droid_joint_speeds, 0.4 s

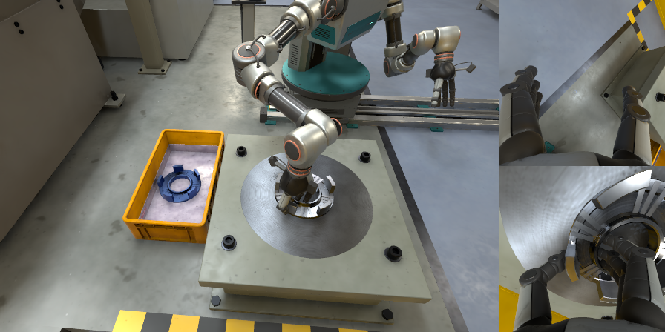R joints 7 79 -10 81 79 -86 -101, 425 -765 278, 0 -2 -100, -7 100 -2, 39, tips 0 -27 144, 23 37 147, 0 30 147, -23 37 147. L joints 25 -1 -46 121 12 -102 145, 534 -28 325, 46 -38 -80, -9 -92 38, 126, tips 0 76 145, 23 -74 147, 0 -74 147, -23 -74 147. Torso joints 94. Base. Camera 671 -1159 931, -50 46 -74, 69 72 -1

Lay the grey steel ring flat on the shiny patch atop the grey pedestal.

[0.18, -0.12, -0.04, -0.17, -0.01, -0.11, -0.13, 0.81, 0.000, 0.000, 0.000, 0.000, 0.000, 0.000, 0.000, 0.000, 0.000, 0.000, 0.000, 0.000, 0.00, 0.00, 0.00, 0.00, 0.00, 0.00, 0.00, 0.00, 0.000, 0.000, 0.000, 0.000, 0.000, 0.000, 0.000, 0.000, 0.000, 0.000, 0.000, 0.000, -0.001, 0.000, 0.000, 0.000]
